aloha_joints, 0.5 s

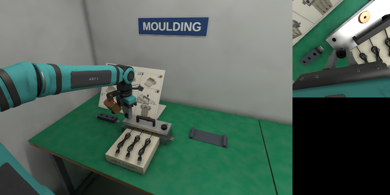R joints 29 -13 119 0 74 -166, 455 -216 897, 0 -1 -100, -68 -73 1, 28. Base. Camera -230 -384 1382, 87 9 -48, 8 -100 -3
[0.499, -0.230, 2.081, -0.006, 1.288, -2.894, 0.25, 0.000, 0.000, 0.000]

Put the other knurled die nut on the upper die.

[0.500, -0.229, 2.086, -0.006, 1.282, -2.894, 0.00, 0.000, 0.000, 0.000]
